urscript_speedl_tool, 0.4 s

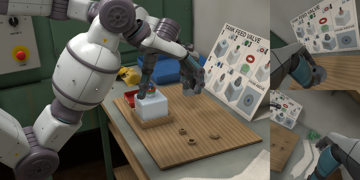R 57 408 856, 1 100 0, 98 -1 18, 119, tips 21 -13 152, 30 130 154, 6 130 155. L 166 593 1297, 0 100 -1, -60 -1 -80, 17, tips 22 -31 153, 23 -82 155, 9 -55 80. Base. Camera 732, -3 43 90, 100 7 0

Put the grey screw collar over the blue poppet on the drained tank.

speedl(in_tool([0.000, 0.000, 0.000, 0.00, 0.00, 0.00]), a=5) # right
rq_move(0) # right
set_thumb([0.000, 0.000, 0.000]) # right
set_index([0.000, 0.000, 0.000]) # right
set_middle([0.000, 0.000, 0.000]) # right
speedl(in_tool([-0.065, 0.086, -0.169, 0.01, 0.01, -0.65]), a=5) # left
rq_move(251) # left
set_thumb([0.000, 0.000, 0.000]) # left
set_index([0.000, 0.000, 0.000]) # left
set_middle([0.000, 0.000, 0.000]) # left
set_base([0.000, 0.000, 0.000])
